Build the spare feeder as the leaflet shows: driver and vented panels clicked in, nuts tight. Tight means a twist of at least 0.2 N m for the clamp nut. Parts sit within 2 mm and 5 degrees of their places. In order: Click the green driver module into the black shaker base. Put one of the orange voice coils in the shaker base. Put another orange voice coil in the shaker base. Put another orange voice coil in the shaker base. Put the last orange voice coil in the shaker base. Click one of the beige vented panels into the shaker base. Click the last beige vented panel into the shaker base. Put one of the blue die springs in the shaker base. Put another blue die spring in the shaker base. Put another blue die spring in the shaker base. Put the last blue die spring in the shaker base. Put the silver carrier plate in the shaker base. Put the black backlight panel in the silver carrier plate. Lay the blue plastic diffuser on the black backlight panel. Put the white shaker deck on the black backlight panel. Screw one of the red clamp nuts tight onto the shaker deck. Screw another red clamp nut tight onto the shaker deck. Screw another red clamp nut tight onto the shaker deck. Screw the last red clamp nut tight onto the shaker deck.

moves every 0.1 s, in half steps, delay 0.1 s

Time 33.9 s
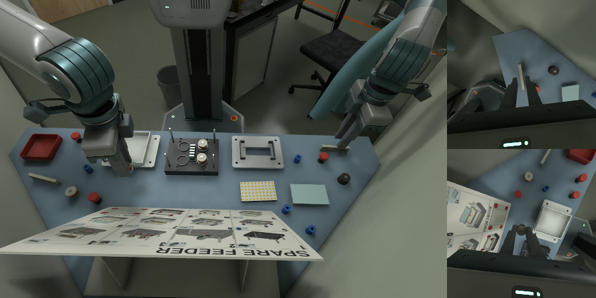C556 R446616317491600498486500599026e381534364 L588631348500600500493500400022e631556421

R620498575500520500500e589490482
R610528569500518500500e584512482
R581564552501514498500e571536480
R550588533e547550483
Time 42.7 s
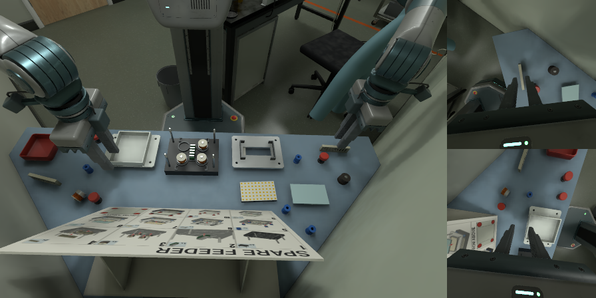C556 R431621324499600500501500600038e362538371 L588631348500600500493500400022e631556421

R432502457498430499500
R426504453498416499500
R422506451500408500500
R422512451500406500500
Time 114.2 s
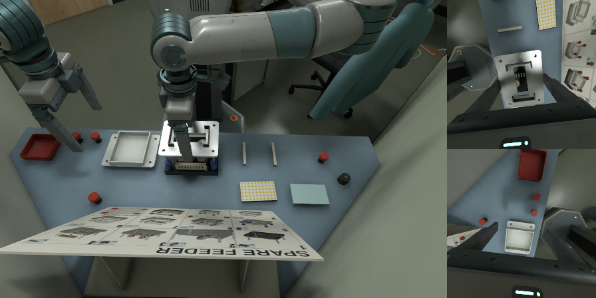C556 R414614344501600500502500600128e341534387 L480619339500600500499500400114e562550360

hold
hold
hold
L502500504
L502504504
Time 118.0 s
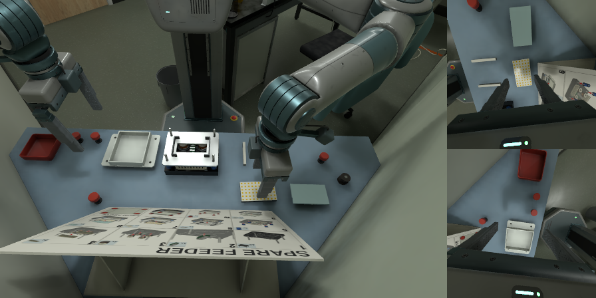C556 R414614344501600500502500600128e341535388 L525629313500600500504500400070e588556371

hold
hold
hold
hold
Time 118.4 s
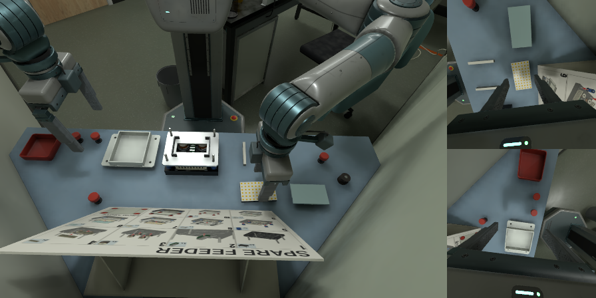C556 R414614344501600500502500600128e341535387 L526631313500600500504500400070e588557372

L500508500
L500520500
L500538500
L499550502
L499550502
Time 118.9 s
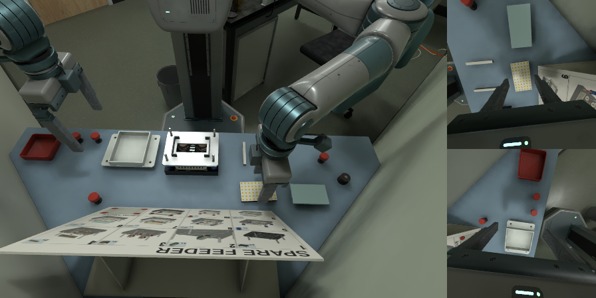C556 R414614344501600500502500600128e341535387 L526634313500600500504500400070e588559371

L499540502
L499526502
L501516503
hold
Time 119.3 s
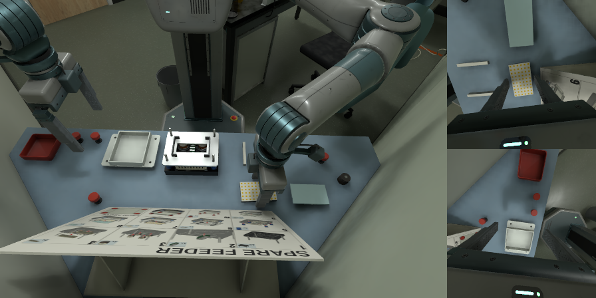C556 R414614344501600500502500600128e341535387 L526642313500600500504500400070e587563371

hold
hold
L499498502500500500460
L499498502500500500460
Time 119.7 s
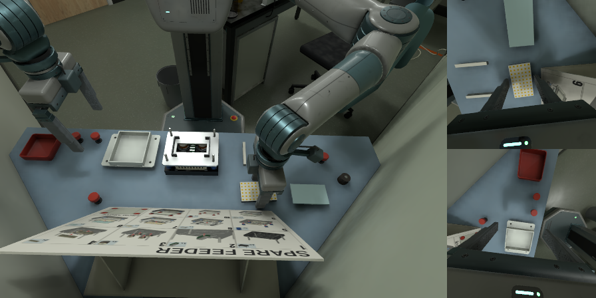C556 R414614344501600500502500600128e341535387 L526643313500600500504500400070e587563371

L499498502500500500460
L502498501500500500490
L502490501500500500490
L502476501500500500490
L498448503
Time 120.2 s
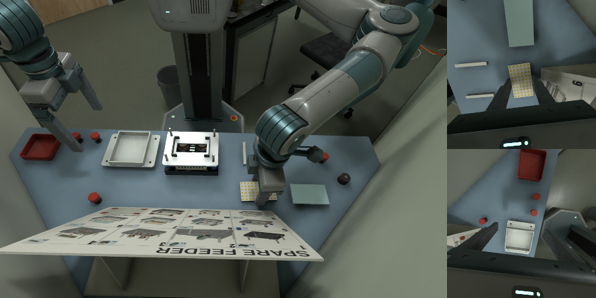C556 R414614344501600500502500600128e341535387 L526643313500600500504500400055e587563371

L490420508
L472398517
L447392532
L422398549500502500500
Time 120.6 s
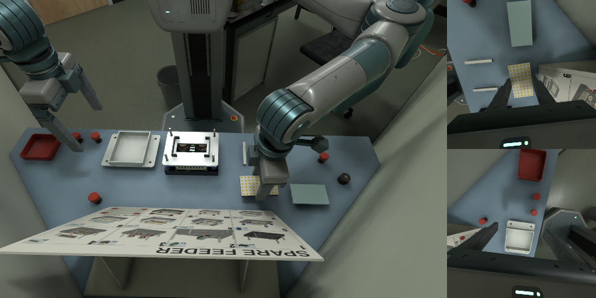C556 R414614344500600500502500600128e341535387 L524632313500600500504500400055e588558371

L401416562500504500500e455454477
L387434569e440456472
L380448572501504498500e433466470
L378462575503504499500e421474467
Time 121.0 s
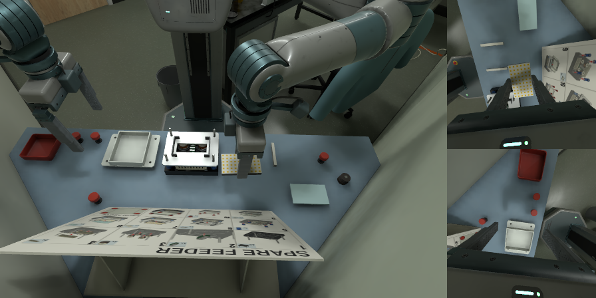C556 R414614344501600500502500600128e341535387 L510618322500600499503499400055e582550368

L374474577502506501500
L382498573
L397528564
L426548547
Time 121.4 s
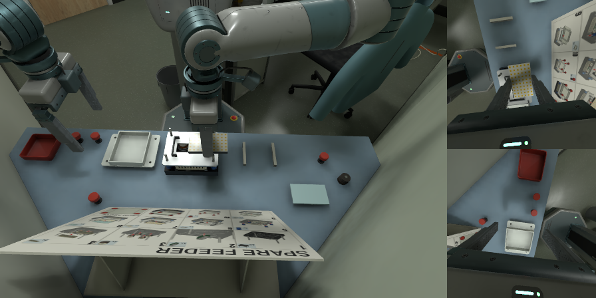C556 R414614344501600500502500600128e341535387 L490613333500600500500500400055e569546363

L456554530
L480544516
L494528508
L499512504
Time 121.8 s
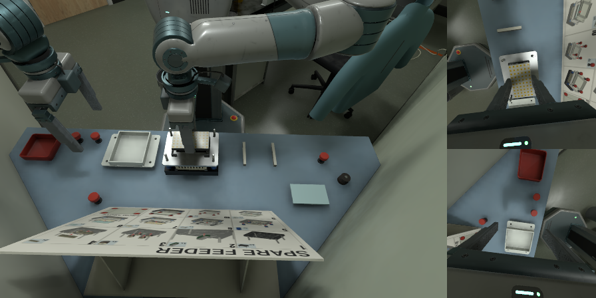C556 R414614344501600500502500600128e341535387 L480621339500600500500500400055e562551360

hold
hold
hold
L502500501500502500500
L502504501
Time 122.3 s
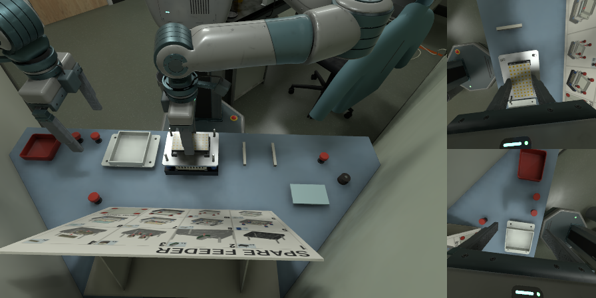C556 R414614344501600500502500600128e341535387 L479623339500600500500500400055e562552360

L502512501
L502520501
L501524503
L501524503
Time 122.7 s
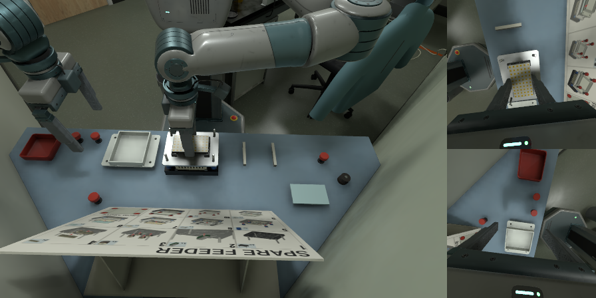C556 R414614344501600500502500600128e341535387 L480626339500600500499500400055e562553360

L501518503
hold
hold
hold
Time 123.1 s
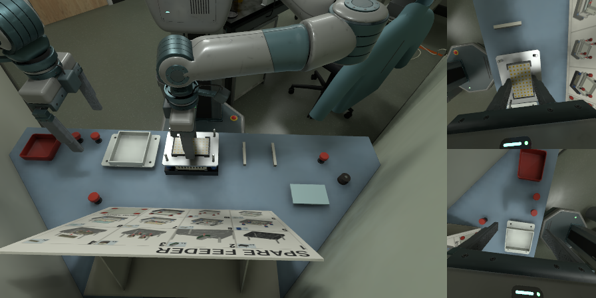C556 R414614344501600500502500600128e341535387 L480628339500600500499500400055e562555360

L502502501500500500513
hold
hold
hold
L502490504
